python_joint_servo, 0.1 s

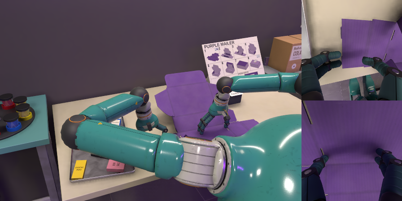R joints 105 48 -77 94 80 -78 -24, 557 -72 18, 14 4 -99, -8 100 3, 117, tips 0 -67 145, 12 66 146, -12 66 147. L joints 86 81 -60 111 -83 74 -37, 484 235 41, 2 -23 -97, 6 -97 24, 45, tips 0 31 129, 12 -31 131, -12 -30 131. Torso joints 382. Base. Camera -347 453 713, 85 -21 -48, -25 -97 -1
right.servo_j([1.840, 0.842, -1.351, 1.637, 1.401, -1.368, -0.425])
right.gripper.move(0.117)
right.move_thumb(0.000, -0.067, 0.145)
right.move_index(0.012, 0.066, 0.146)
right.move_middle(-0.012, 0.066, 0.147)
left.servo_j([1.495, 1.408, -1.048, 1.934, -1.454, 1.291, -0.648])
left.gripper.move(0.045)
left.move_thumb(0.000, 0.031, 0.129)
left.move_index(0.012, -0.031, 0.131)
left.move_middle(-0.012, -0.030, 0.131)
torso.move(0.382)
base.move(0.000, 0.000, 0.000)

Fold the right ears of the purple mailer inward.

right.servo_j([1.836, 0.825, -1.373, 1.631, 1.384, -1.378, -0.422])
right.gripper.move(0.116)
right.move_thumb(0.000, -0.069, 0.145)
right.move_index(0.012, 0.063, 0.149)
right.move_middle(-0.012, 0.067, 0.147)
left.servo_j([1.471, 1.361, -1.082, 1.922, -1.534, 1.280, -0.621])
left.gripper.move(0.044)
left.move_index(0.012, -0.030, 0.131)
left.move_middle(-0.012, -0.031, 0.131)
